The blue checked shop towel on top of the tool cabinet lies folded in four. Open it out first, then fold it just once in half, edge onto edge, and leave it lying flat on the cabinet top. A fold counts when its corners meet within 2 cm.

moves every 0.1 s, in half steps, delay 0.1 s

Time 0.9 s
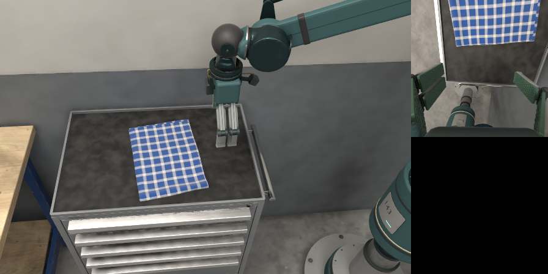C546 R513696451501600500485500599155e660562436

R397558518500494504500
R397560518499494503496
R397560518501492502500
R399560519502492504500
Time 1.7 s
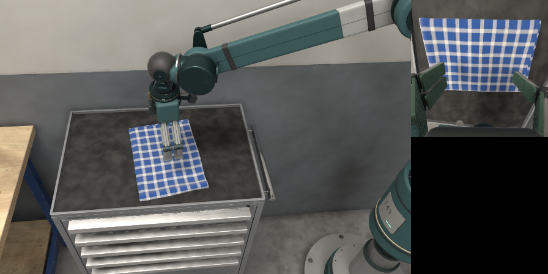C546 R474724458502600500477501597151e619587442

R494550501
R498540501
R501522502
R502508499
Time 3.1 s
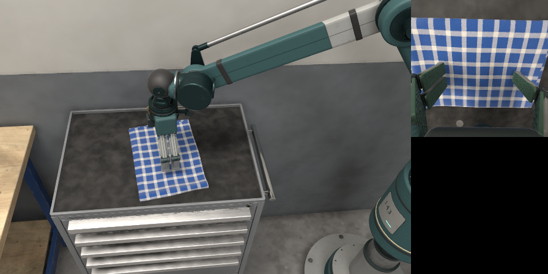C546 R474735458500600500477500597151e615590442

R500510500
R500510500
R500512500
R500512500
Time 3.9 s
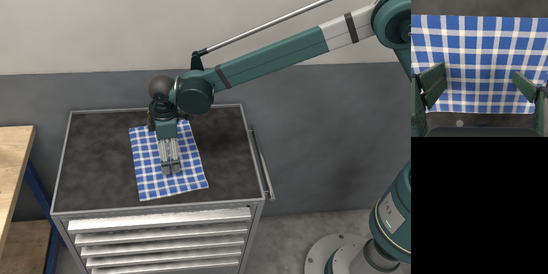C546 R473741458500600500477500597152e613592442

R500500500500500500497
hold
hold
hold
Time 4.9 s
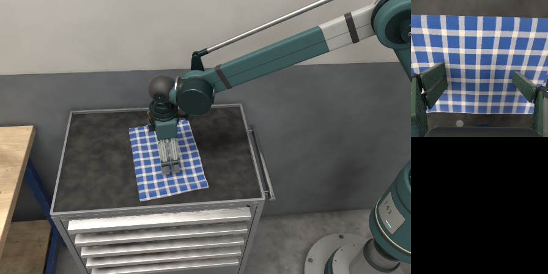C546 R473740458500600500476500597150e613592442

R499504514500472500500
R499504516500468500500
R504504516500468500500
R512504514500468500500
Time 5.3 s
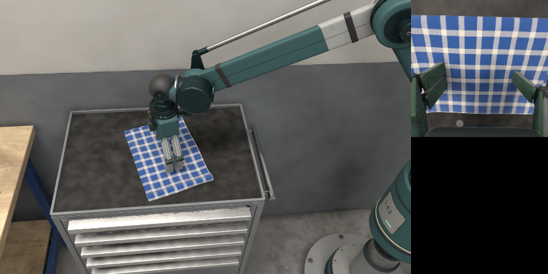C546 R474740461500600500458500591150e613592444

R520504512500466500500
R525504509500466500500
R531504507502468499500
R537504506502468499500
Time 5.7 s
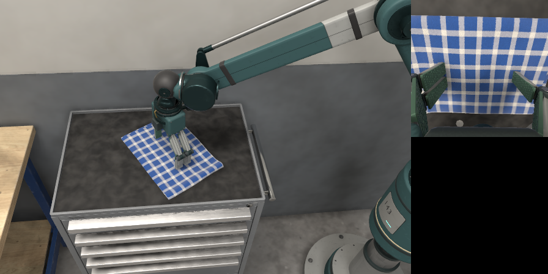C546 R477740464500600500439500579150e616590444

R540504508500468500500
R540504511500468500500
R535504511502468499500
R530504514502468499500
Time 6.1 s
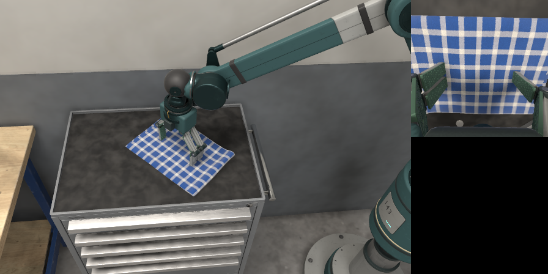C546 R485740465499600500422500562150e621586445

R523504517500468500500
R516504521500468500500
R511504521502468499500
R505504522502468499500
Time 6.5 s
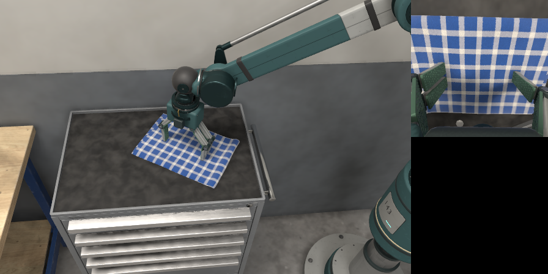C546 R490740469500600499409500542150e624583446

R501504524500468500500
R499504528500468500500
R499504528500468500500
R497504529502468499500
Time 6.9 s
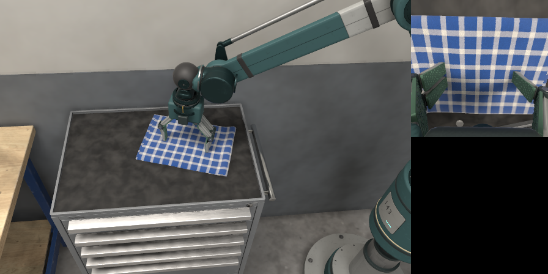C546 R491740475500600500401500516149e624584449

R497504529503468501500
R496504527501468502500
R497504524500474500500
hold
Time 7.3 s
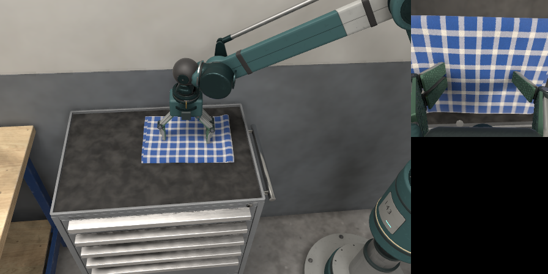C546 R490740480500600500400500494149e623585451

hold
hold
R498480501
R497454499
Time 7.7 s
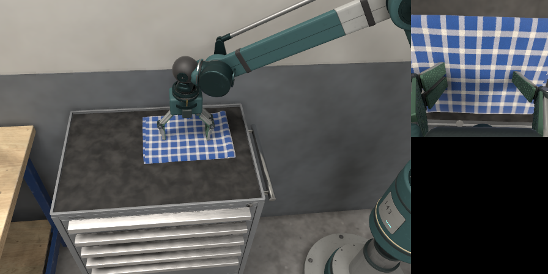C546 R490740482500600500401500489149e624584451

R491438491
R476436481500500500460
R454448463
R433466445501500502460
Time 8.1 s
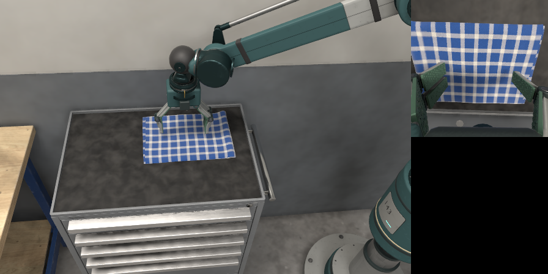C546 R488728480500600500401500489149e626582450

R423480439
R425482440501502502460
R434488447499502503460
R442490454499502503460
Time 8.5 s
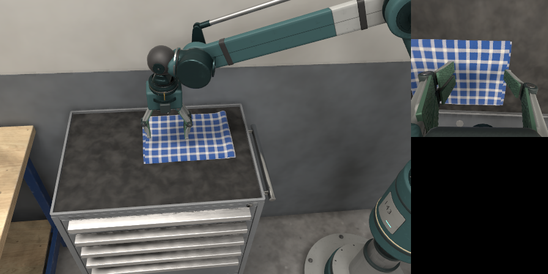C546 R472722468502600501401502490106e618588445

R454490463500500504460
R464494469500500504475
R480496483
hold
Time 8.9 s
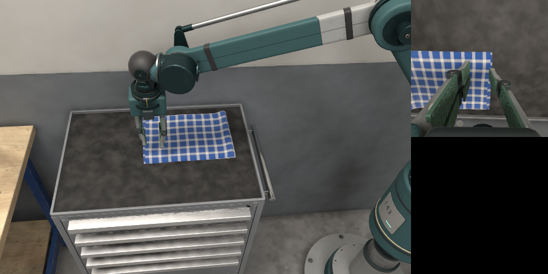C546 R461720459501600501400501491044e612593442

hold
hold
R506524499496500502500
R512550498
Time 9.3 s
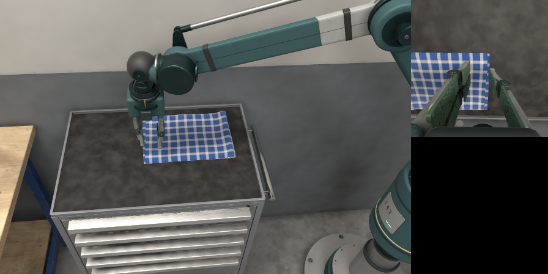C546 R461720458500600501400500491044e612593442

R510558497
R505554497
R500546500
R498534501
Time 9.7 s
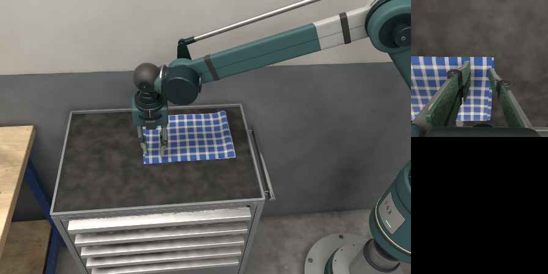C546 R463732458499600500400499491044e610595442

R500516500
hold
hold
hold
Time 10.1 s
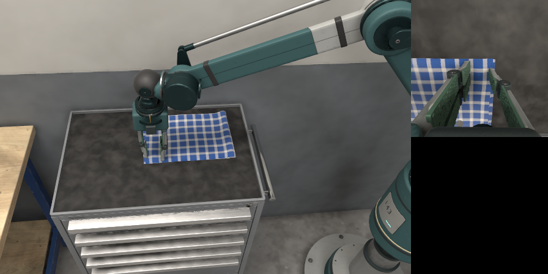C546 R463736458499600499400499491044e609596442

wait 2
R502504499501500497490
R503506501501500497490
R504506500501502497490
R507506501
R512506501499500498490
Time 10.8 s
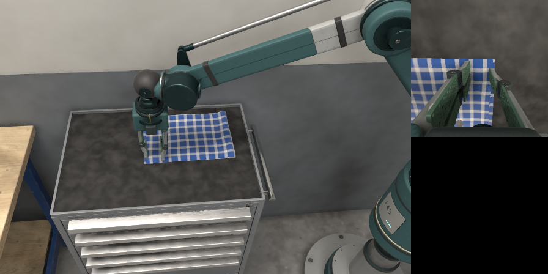C546 R463736458500600500400500491042e609596442

R513506502499500498490
R514506501501500497490
R512506501501500497490
R514506501501500497490
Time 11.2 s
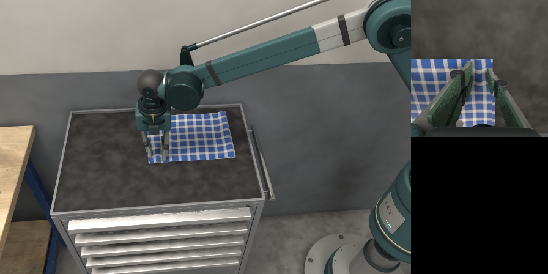C546 R466736458500600500400500491026e611594442

R513506502499500498490
R509506500499500498490
R504504500501500497492
R503504501501500497493
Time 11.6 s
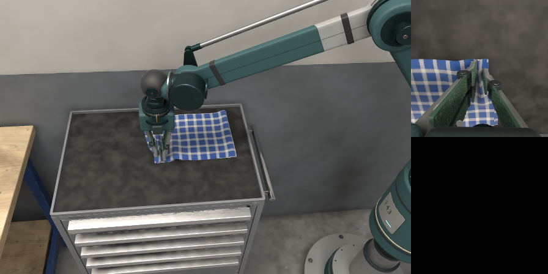C546 R468736458500600500400500491010e612593442

R501504502
hold
R500504500500500500500
hold
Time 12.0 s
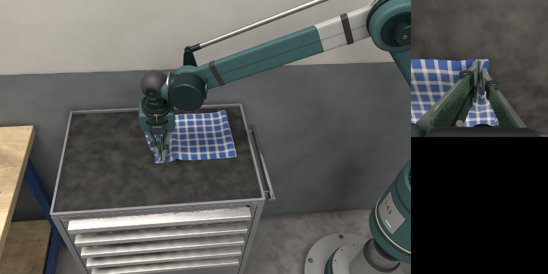C546 R468736458500600500400500491006e611594442

R500500500
R503482501
R507460501
R509448500
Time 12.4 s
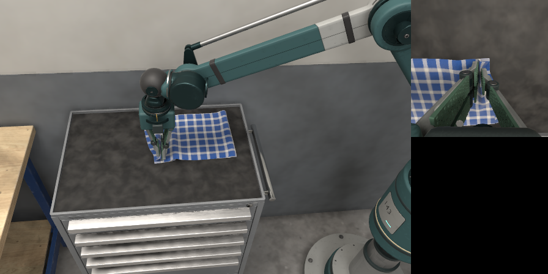C546 R469732458501600500400501491006e613592442

R507452501
R503474501
R500492500
hold
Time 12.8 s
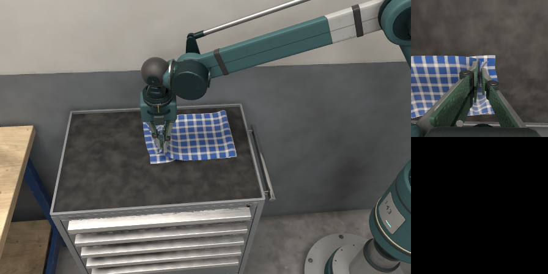C546 R470725459500600500400500491006e616589442

hold
hold
R512476501499500503500
R524450503500500504500
R534430505500500504500
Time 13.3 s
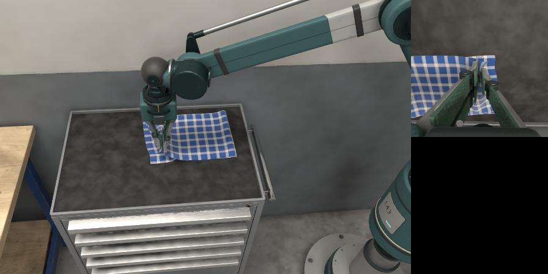C546 R471724459500600500400500491006e618588442

R536424504498500505500
R545414504499500507500
R552414504500500509500
R562422506500500509500
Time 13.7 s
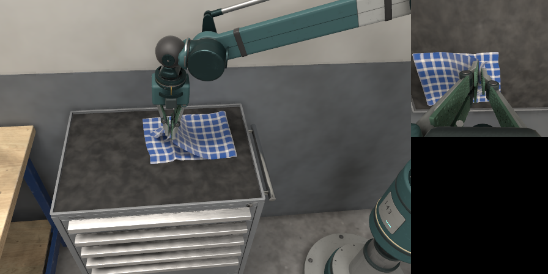C546 R479706459495600499401495491006e632577441

R572426507499500507500
R578436506498498510500
R583442508498500510500
R589450510498500510500
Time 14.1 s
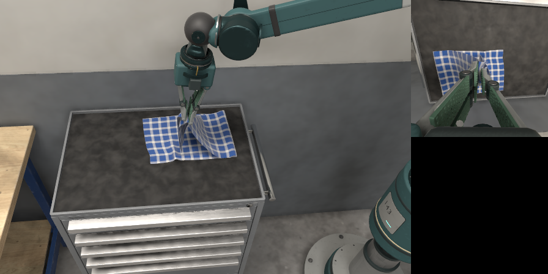C546 R494690461488599499401488491006e654565439

R592458508498500510500
R597464508499500512500
R597470508499500512500
R598480510499500512500
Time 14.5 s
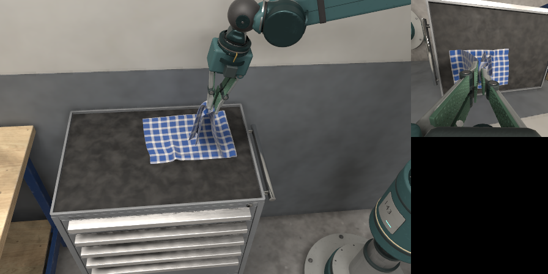C546 R517679463477597498403477491006e688555436

R600488510498500510500
R602496510498500510500
R600502510499500512500
R599510509499500512500
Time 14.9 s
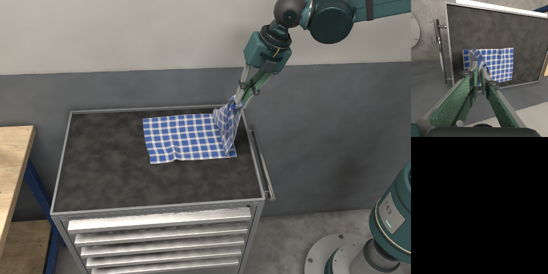C546 R537677465469595497406468491006e708552432

R600518510498500510500
R599528509498500510500
R597532508499500512500
R593540510500500509500
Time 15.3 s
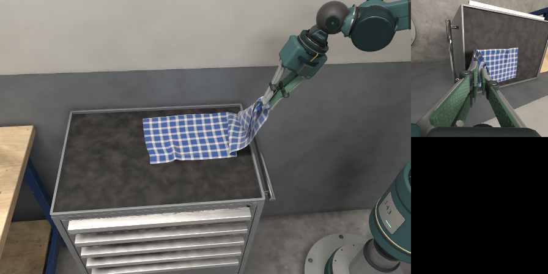C546 R559681467459591496409458492006e732554425

R589550510500500509500
R582558509499500507500
R578564506501500506500
R572570507501500506500
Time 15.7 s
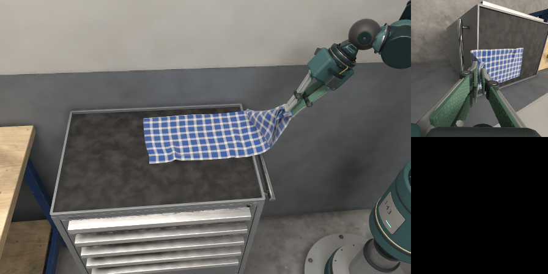C546 R581693469449586495414449492006e750558413

R567576508500502504500
R557584506499502503500
R548588504501500502500
R537588506502500499500
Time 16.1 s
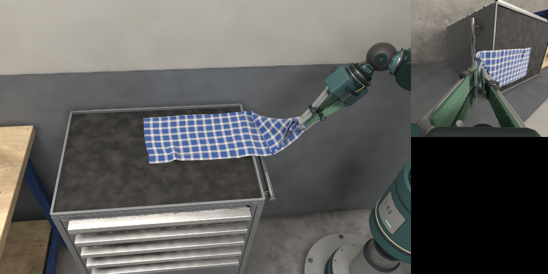C546 R594708470444582494418443492006e749558410

R529584503501500497500
R517574502
R512560501500500496500
R505546502
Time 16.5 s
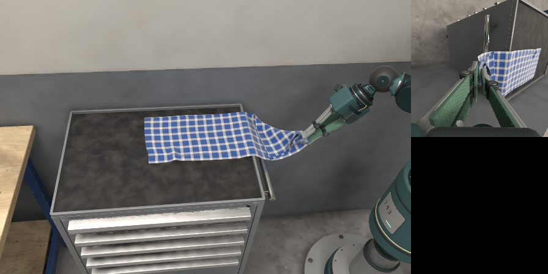C546 R601728471441580495420440492006e728553421

R505534502
R503518501
hold
R500500500
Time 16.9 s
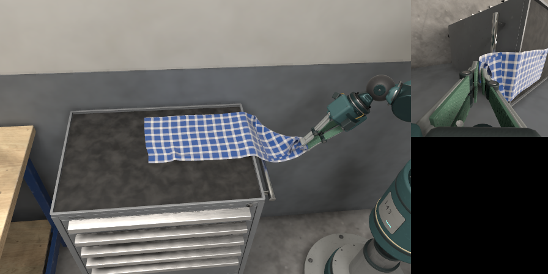C546 R602734471441581495420441492006e721553426

hold
hold
hold
R500500500500500500524
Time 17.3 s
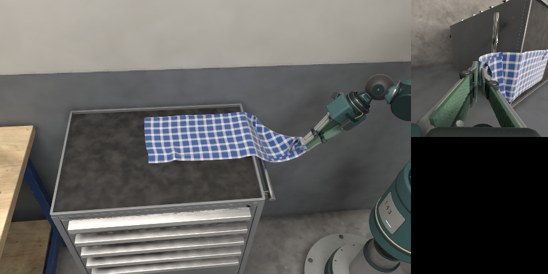C546 R602734471443582495419442492006e721553426

hold
hold
hold
hold
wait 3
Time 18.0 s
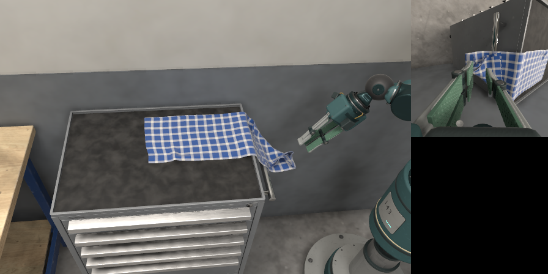C546 R602734471443582495419442492030e721553426

hold
hold
R512490501
R522476502
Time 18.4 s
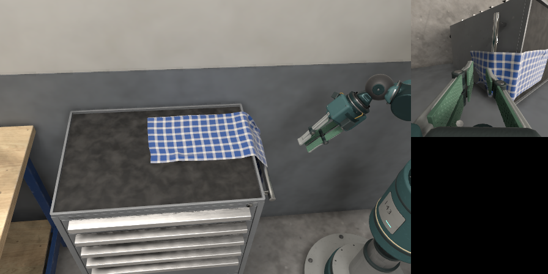C546 R602734471443582495419442492030e721553426

R521458500501500502500
R508444503
R499428503
R488420504501502502515
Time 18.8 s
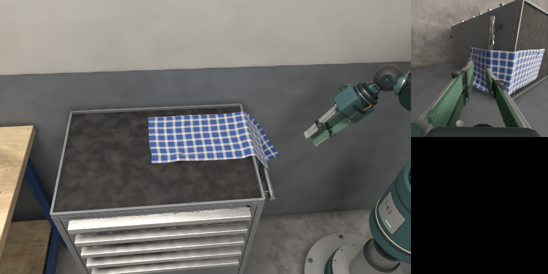C546 R605721472443582494418443492030e743557410

R472438508497516495500
R458462515493530486534
R441482524489540479500
R434490526490544476540
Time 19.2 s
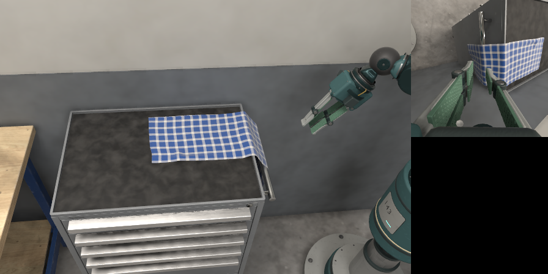C546 R599712474451587499413451507035e750559409

R429494528489544474538
R433494526488544473536
R429496528488544473500
R430496526490544472524
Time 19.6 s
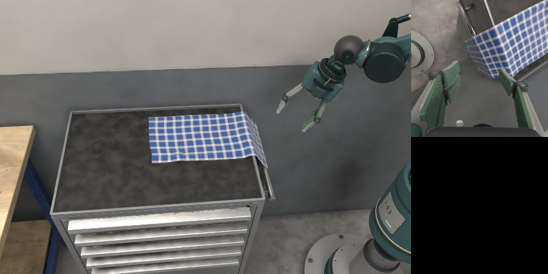C546 R582710481474596505415475545101e724553427

R433496526490542472500
R434496526489540474517
R444496523491536478500
R455496517492530481500
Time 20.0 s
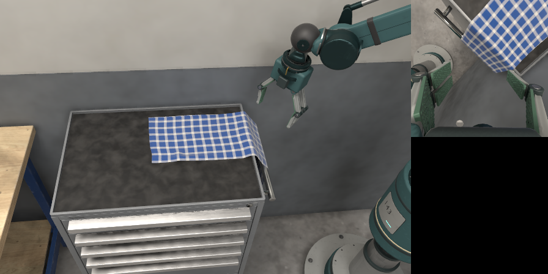C546 R567710487495600502430495571130e698553437

R473498509496516488500
hold
hold
hold
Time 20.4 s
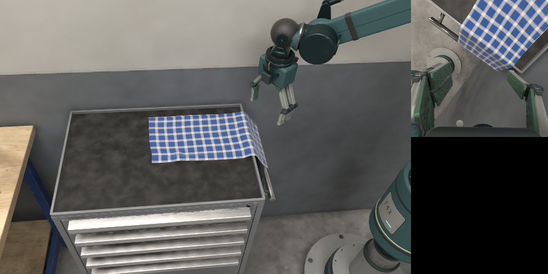C546 R564709488501600500435501576130e691554439

hold
hold
hold
hold
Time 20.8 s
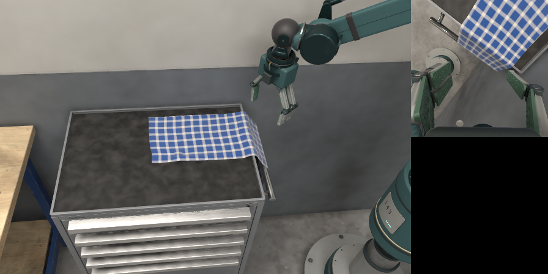C546 R564709488501600500435500576130e691554439

hold
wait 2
R474506498498506501500
R448512496498514501504
R427518493500518500500
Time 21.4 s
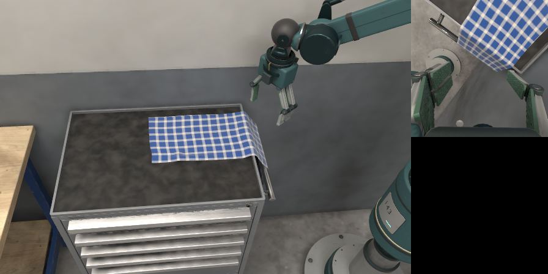C546 R560710488500600500438500578130e686555441

R418518491500518500507
R402522490501522502500
R393524491499526503506
R388524489499526503500
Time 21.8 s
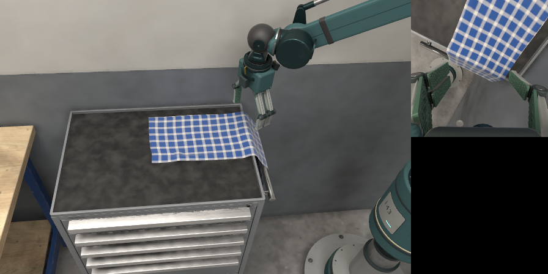C546 R544714486501600500449500586137e673559444

R386526490499526503503
R385526488500526504500
R383528489500526504504
R386526490500528504500
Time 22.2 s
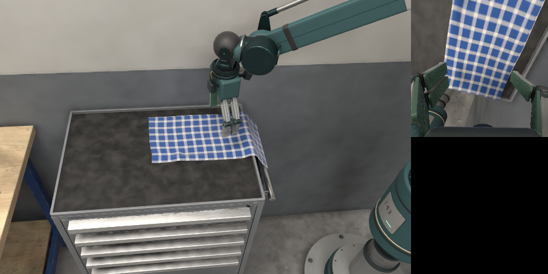C546 R516721483501600500470500595147e646570448

R391528490500528504500
R409536491500522504500
R429548494500514504500
R458554497498508505500
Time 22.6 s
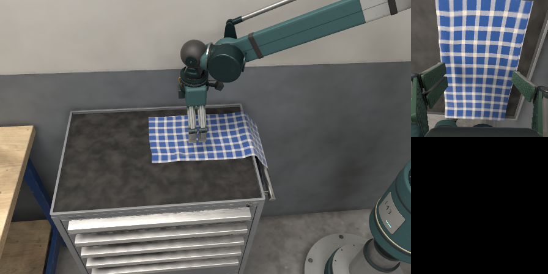C546 R494728481502600500489500599148e628581450

R483554498
R497544499500500504500
R500532500
R501516502
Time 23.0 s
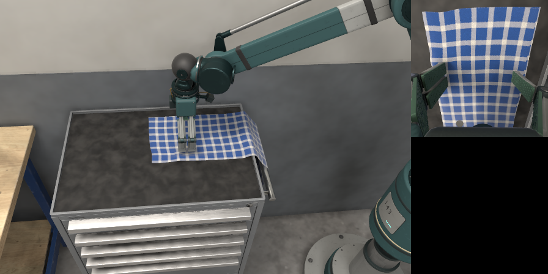C546 R490738481500600500491500600148e624584451

R500504500
hold
hold
hold
R500504500
